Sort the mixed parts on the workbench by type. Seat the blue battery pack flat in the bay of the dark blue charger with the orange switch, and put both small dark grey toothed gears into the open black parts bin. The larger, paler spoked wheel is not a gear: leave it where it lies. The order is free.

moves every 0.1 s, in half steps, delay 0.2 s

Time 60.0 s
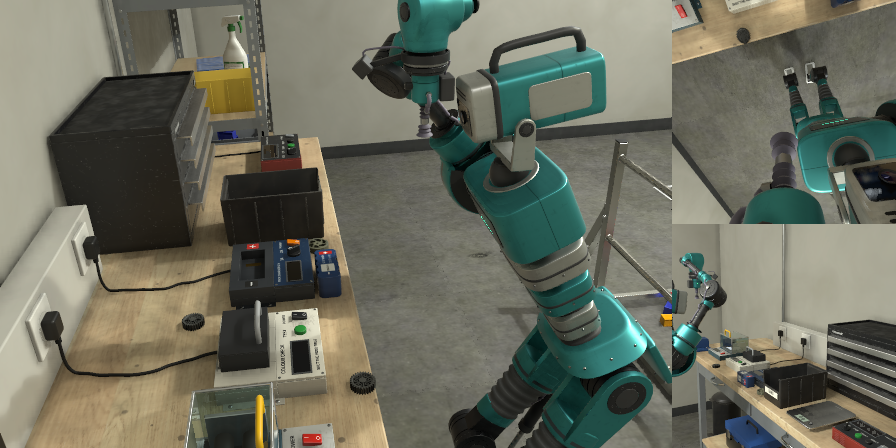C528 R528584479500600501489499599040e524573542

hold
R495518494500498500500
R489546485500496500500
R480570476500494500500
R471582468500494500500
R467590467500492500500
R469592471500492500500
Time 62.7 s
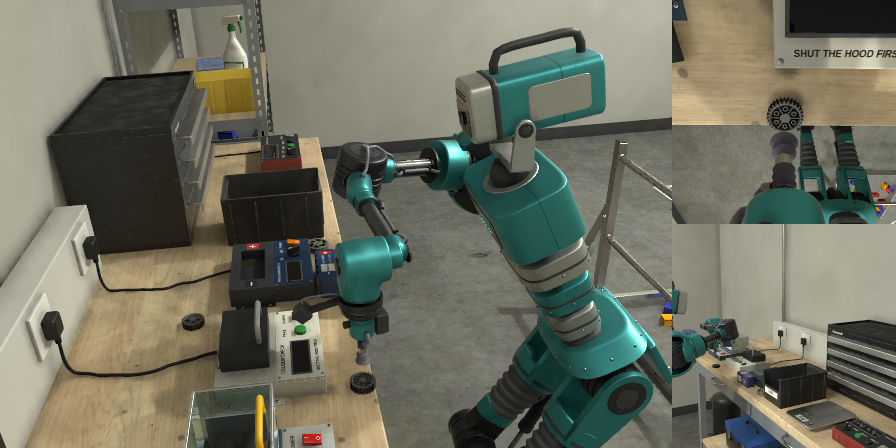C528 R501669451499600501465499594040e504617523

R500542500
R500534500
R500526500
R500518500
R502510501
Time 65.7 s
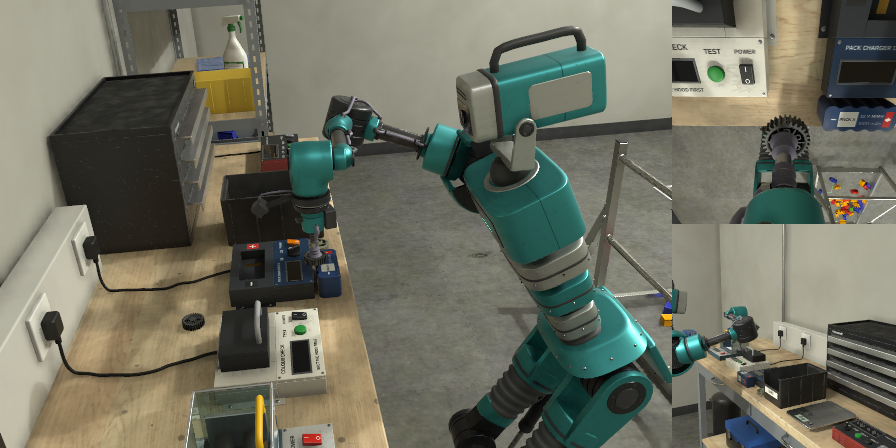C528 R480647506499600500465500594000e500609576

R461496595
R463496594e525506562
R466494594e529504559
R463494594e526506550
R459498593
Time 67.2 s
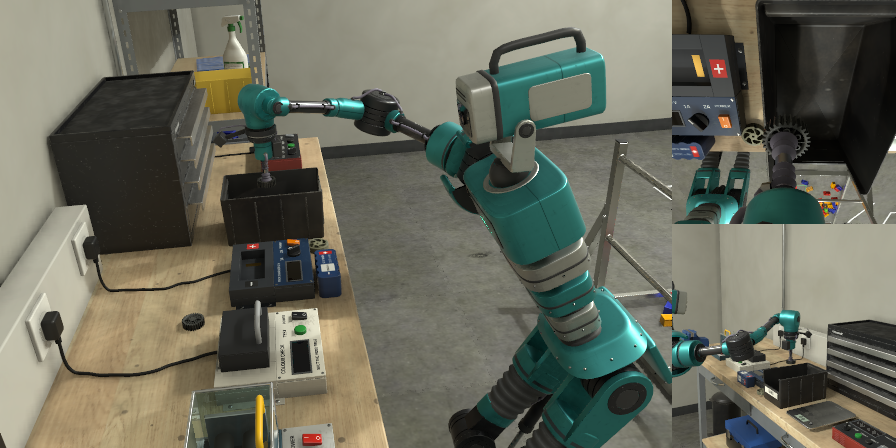C528 R449645587500600500465500594000e516617610

R490592532
R498602513502500501500e508534513
R503598502e508528510
R501586498
R501560498
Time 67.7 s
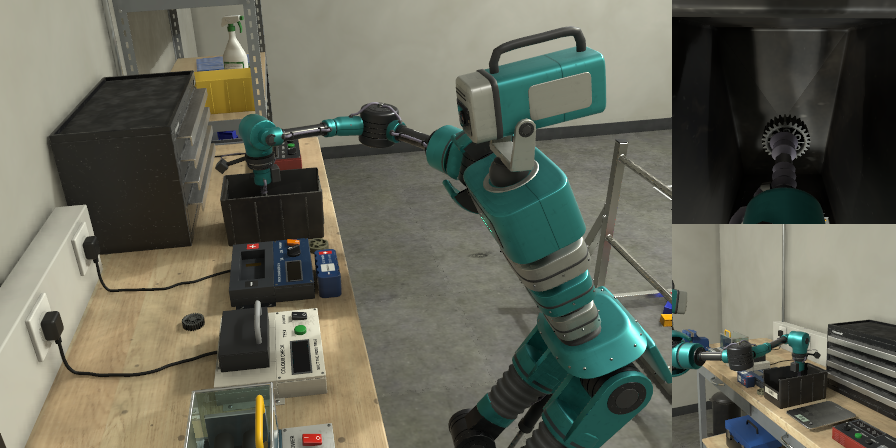C528 R447670596500600501465499594000e518626613

R500534500
R500514500
hold
hold
R500504500500500500530
hold
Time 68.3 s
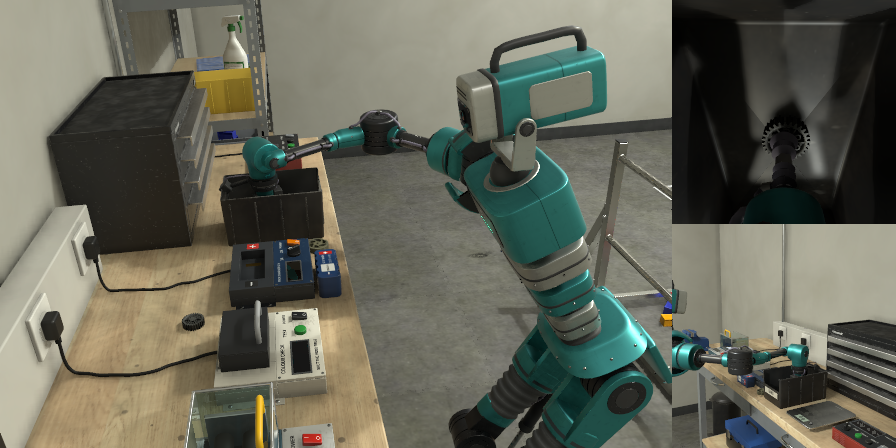C528 R447678596499600501465499594000e518630613

hold
hold
hold
hold
R500484500
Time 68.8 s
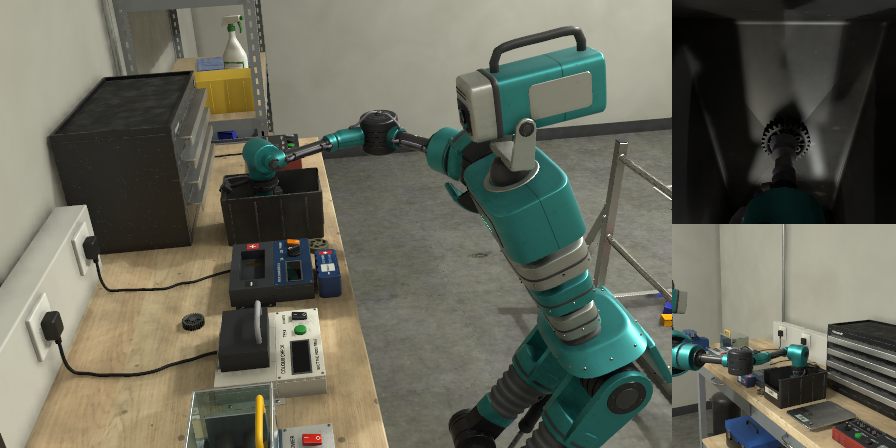C528 R447679596499600501465499594040e518630613

R500456500
R498426499500496500500
R497402498500486500500
R496396485499476502500e494458488
R495402462498468503500e485458480
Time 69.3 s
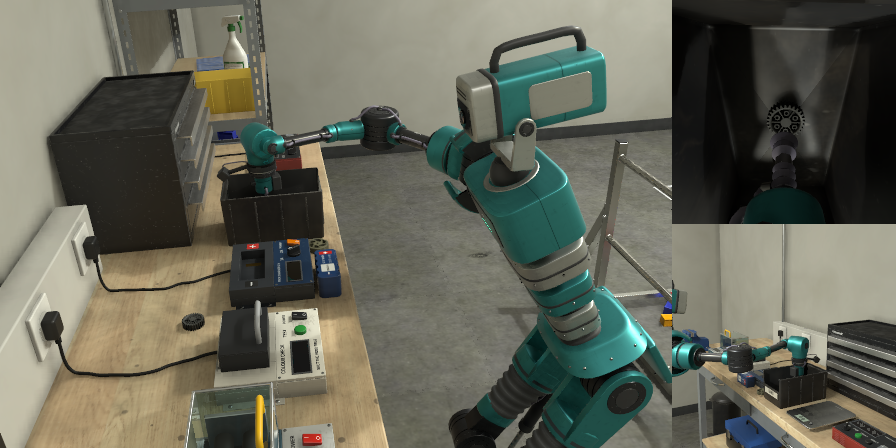C528 R447664595499600501461499592040e518625612

R491424440498466506500e483468476
R482452417499464509500
R480478403498464510500
R482502397499464512500
R483512398499464512500
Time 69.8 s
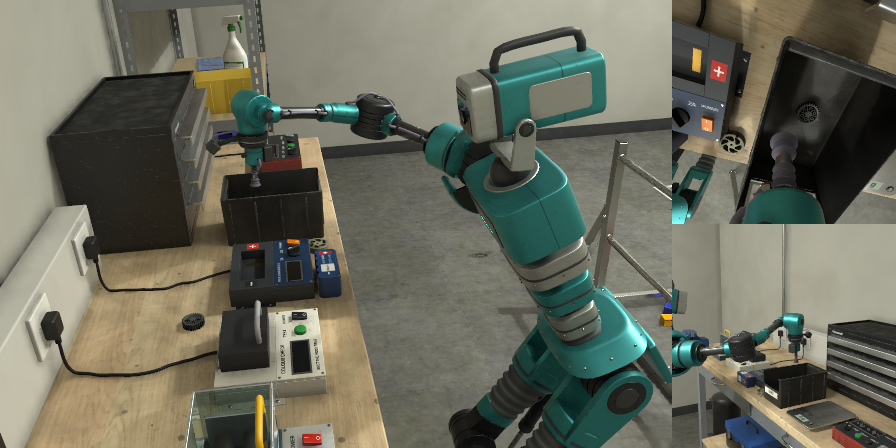C528 R444646580493600498436497577040e514618607

R483516398499466512500e476502464
R485516396501466513500e474496457
R483508398500464514500
R482504397500464514500
R481504399501466513500
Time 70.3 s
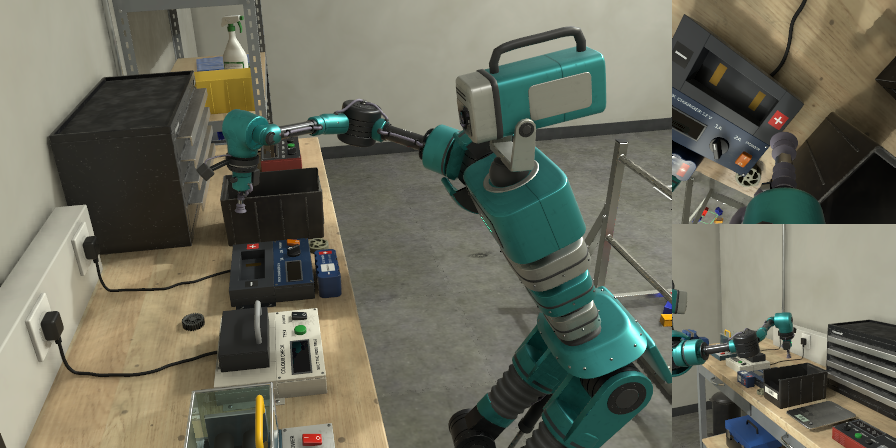C528 R439649551483598495415488551040e506618596

R479504397502466514500
R479504397504466515500e478500431
R476508398504466515500e481500426
R475514400504466515500e481506419
R471530406506466516500e486516419
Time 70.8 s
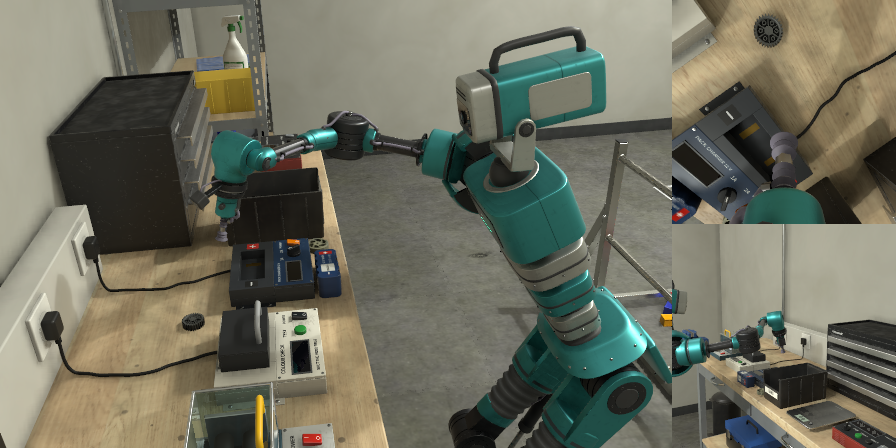C528 R432651520472595489405474516040e497619574

R463550420507466515500
R465564441506470512500
R472566466506478509500
R482552487503488507500
R492524497
